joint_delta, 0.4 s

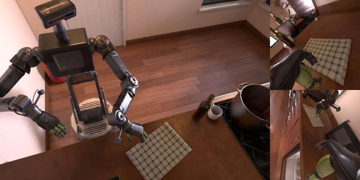R joints 70 47 -54 114 77 -78 4, 471 -131 1083, 7 -5 -100, 57 82 0, 96, tips 15 -12 123, 21 106 124, 4 106 125, -13 107 122, -28 104 102. L joints 68 22 -49 68 17 -109 92, 638 270 1020, 10 -2 -100, -34 -94 -1, 47, tips 15 -16 124, 24 -78 125, 6 -78 125, -10 -40 66, -21 -39 60. Torso joints 470. Camera 929 140 1946, -55 20 -81, 30 95 3

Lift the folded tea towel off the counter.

R500501500500500500500500t500500500i500500500m500500500r500500500l500500500 L541396496292462561560501t500500500i500500500m501500500r500500500l500500500
